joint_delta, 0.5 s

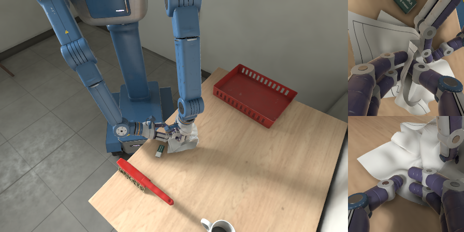R joints 65 -20 39 93 -55 -73, 498 196 19, 0 93 -36, 98 7 17, 6, tips 0 -12 145, 12 11 147, -12 11 146. L joints 103 4 75 13 -35 2, 549 220 64, -13 -15 -98, -95 -28 16, 0, tips 0 7 146, 12 -6 147, -12 -2 147. Torso joints 689. Camera 997 153 799, -60 6 -80, 13 99 -2

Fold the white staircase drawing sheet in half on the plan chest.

R492501486491504512504t500500500i500500500m500507502 L514555503569462405500t500482491i500515493m500514493
